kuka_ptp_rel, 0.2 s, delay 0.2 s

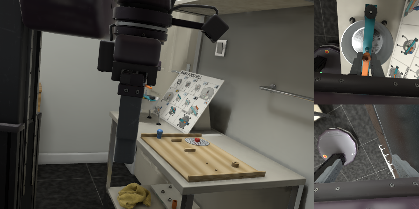R joints 30 129 -57 144 -52 5 117, 212 -402 250, 0 0 -100, 0 -100 0, 110. L joints 56 105 -83 78 -66 13 -2, 241 680 189, 0 0 -100, 94 35 0, 17. Torso joints 828. Base. Camera 222 -759 360, 6 98 -18, 99 -3 13

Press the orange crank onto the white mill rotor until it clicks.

L: PTP_REL {A1 -0.04, A2 0.12, A3 -1.02, A4 0.48, A5 1.70, A6 0.00, A7 1.08}
L: GRIP(9.4)
